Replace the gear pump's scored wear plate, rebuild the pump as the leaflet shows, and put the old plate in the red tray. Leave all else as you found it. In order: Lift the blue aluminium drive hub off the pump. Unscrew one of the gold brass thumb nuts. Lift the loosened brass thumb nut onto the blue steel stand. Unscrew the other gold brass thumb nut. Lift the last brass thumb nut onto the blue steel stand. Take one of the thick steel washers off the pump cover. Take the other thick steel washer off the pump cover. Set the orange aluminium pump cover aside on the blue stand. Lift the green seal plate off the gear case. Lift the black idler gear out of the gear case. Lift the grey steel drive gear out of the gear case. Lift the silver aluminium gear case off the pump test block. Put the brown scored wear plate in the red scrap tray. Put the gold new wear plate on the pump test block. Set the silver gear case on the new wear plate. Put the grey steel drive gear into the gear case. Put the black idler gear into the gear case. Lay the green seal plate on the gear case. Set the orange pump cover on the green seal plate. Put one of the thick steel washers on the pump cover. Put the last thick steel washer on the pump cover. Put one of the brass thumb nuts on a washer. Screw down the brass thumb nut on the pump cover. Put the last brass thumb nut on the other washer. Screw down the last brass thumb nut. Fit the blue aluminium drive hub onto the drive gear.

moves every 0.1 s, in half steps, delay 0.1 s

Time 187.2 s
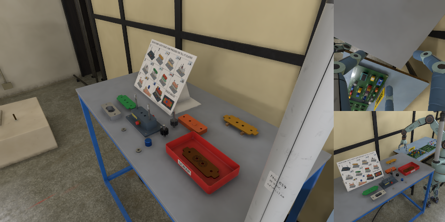C532 R618619393500600499583501556108t500438647i553531646m446531646e597513321

R428510581
R428512581501498501500
R428512578
R427512579
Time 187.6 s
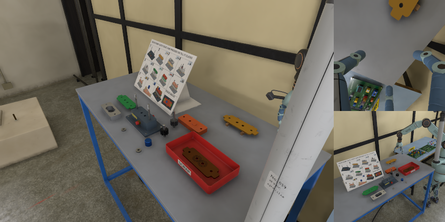C532 R603621410500600499583501556108t500438647i553531646m446531646e590522333

R428510581
R428510581
R428512578
R432512574
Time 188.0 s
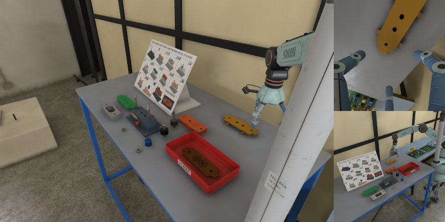C532 R587623427500600499583501556108t500438647i553531646m446531646e582537344

R441510565
R456506549
R475504529
R490502513
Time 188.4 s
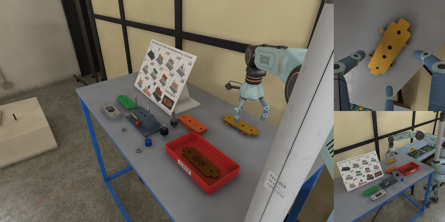C532 R577625438500600499583501556108t500438647i553531646m446531646e576554352

R497502503
hold
R500500500501500501500
hold
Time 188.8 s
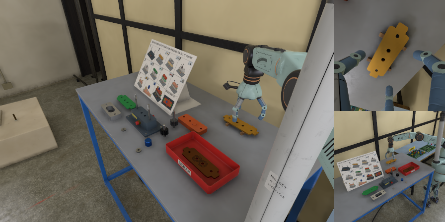C532 R577625439499600500583501557108t500438647i553531646m446531646e576554352

hold
R503510506
R506524508
R507540510
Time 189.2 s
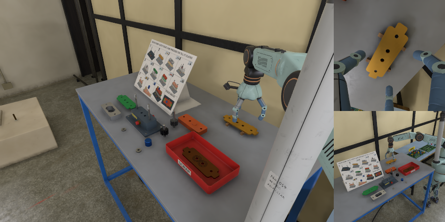C532 R577628439499600500583501556108t500438647i553531646m446531646e576557353

R504546510
R503544506
R501532501
R500516500
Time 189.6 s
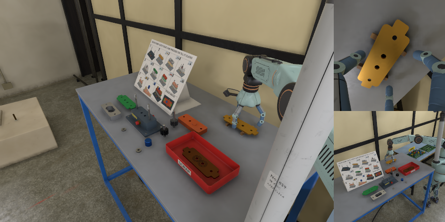C532 R578636441499600500583501556108t500438647i553531646m446531646e576563354

hold
hold
hold
Rt500506500i494497500m506497500
Rt500512500i489494500m511494500
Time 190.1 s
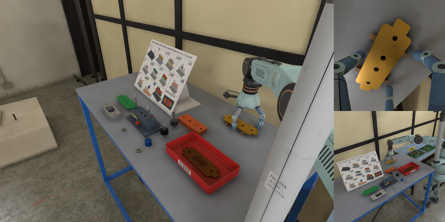C532 R578637441499600500583501556106t500439647i553530646m447530646e576563354

Ri489494500m511494500
Rt500496500i489494500m511494500
Ri490494500m511494500
Ri490494500m510494500
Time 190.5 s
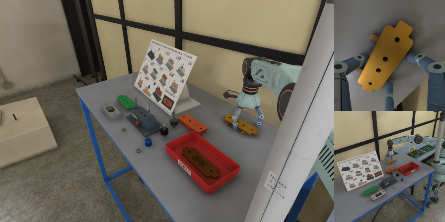C532 R578637441499600500583501556085t500441647i540524647m460524646e576563354

R500502500t500502500i499499500m501499500
Rt500510499i495497499m504497499
Rt500514499i491494498m509494498
Rt500513499i489493497m511493497
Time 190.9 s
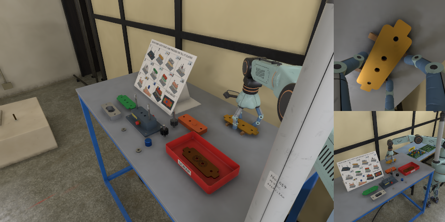C532 R578637441499600500583501556072t500447646i534521646m466521646e577564354

Rt500511500i489493498m511493498
Rt500511499i491493498m508493498
Rt500512499m507493499
Ri495493499
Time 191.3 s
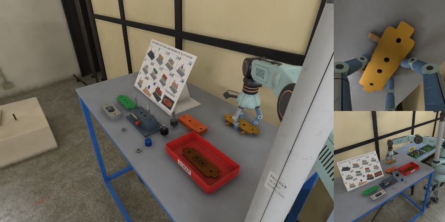C532 R578637441499600500583501557059t500451647i526518645m474518645e576564354

Ri496492499m504493499
Rm504492499
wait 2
R500496500i497491498m503491498
R500490500
R500480500
R500472500
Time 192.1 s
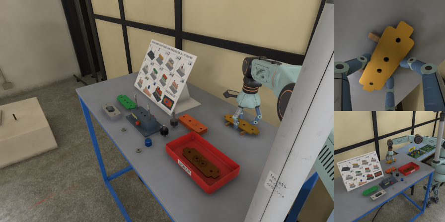C532 R578635441499600500583501556059t500450647i526517646m474518646e576563354

R500474500500502500500
R500480500
Ri498491498m502492498
R499494499
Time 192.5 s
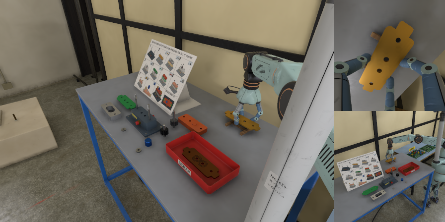C532 R578632441499600500583500556059t500450647i526517646m474518646e576562354

hold
hold
R504492493
R508484480
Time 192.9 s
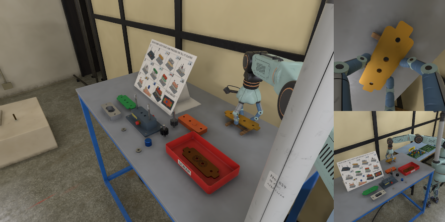C532 R578631440499600500583500556059t500450647i526517646m474517645e576560354

R516476454i499491498m501491498
R523470427
R528466410
R532466403
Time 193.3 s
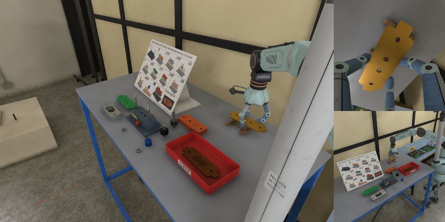C532 R583626427499600501583500556059t500450647i527516646m473517645e580535344

R532466400
R530466402
R532466403
R532466403497498500500
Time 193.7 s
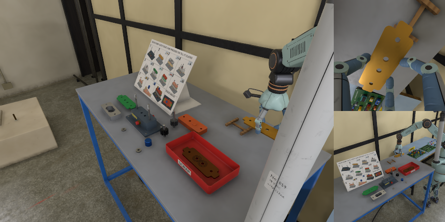C532 R590619406499600501583500556059t500450647i527516645m473517645e584515328

R529468409
R525470419
R517478442
R512486464
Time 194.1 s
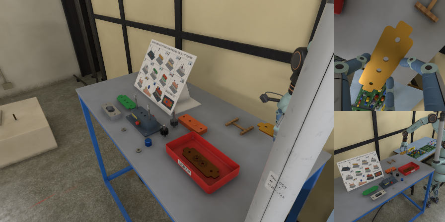C532 R595613388500600501582500557059t500450647i527516645m473517645e586504314

R507494484
hold
R500498500
hold
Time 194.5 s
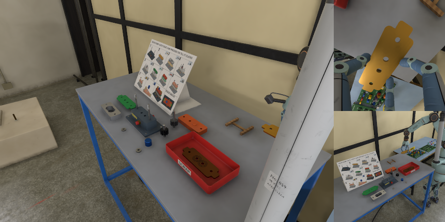C532 R596612387499600500582500557059t500450647i527516645m473517645e587504313

B499500500
B492499500
B480499500
B465498500
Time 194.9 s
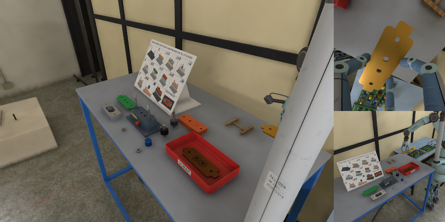C532 R594613385499600500582501557059t500450647i527516645m473517645e584504311

B453497500
B445496499
Rm500492499 B440496499
B440496500
